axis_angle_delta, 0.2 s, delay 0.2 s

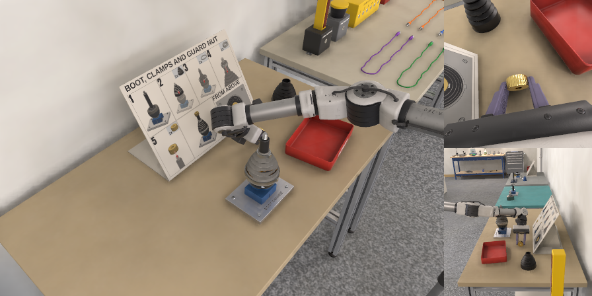R 811 -305 859, -38 -60 -71, -85 53 0, 37. Base. Camera 723 601 1674, 16 -70 -69, -98 -21 -2

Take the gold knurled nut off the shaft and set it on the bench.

position: 0.0 0.0 0.6; gripper: 0.1
base: 0.0 0.0 0.0
